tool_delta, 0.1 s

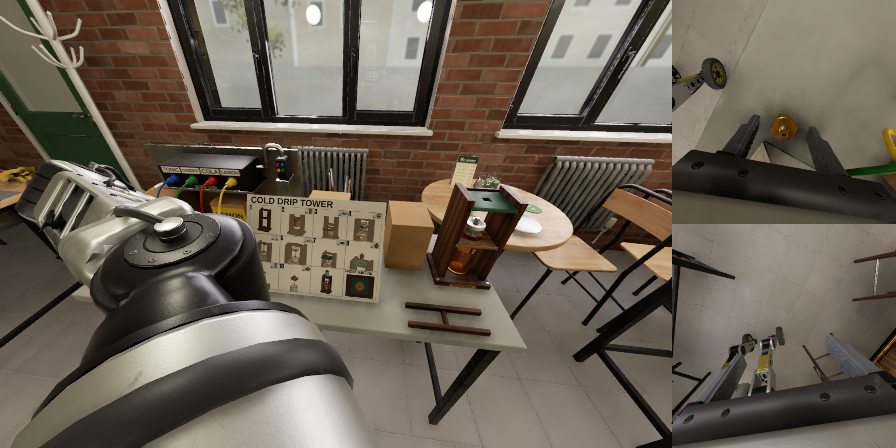R 397 262 -208, 0 100 0, 50 0 -87, 110. L -333 560 476, 0 100 0, -25 0 97, 65. Base. Head 60 35. Camera 587, 0 58 81, 100 0 0

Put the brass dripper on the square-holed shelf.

L500500500500500500460 E500500
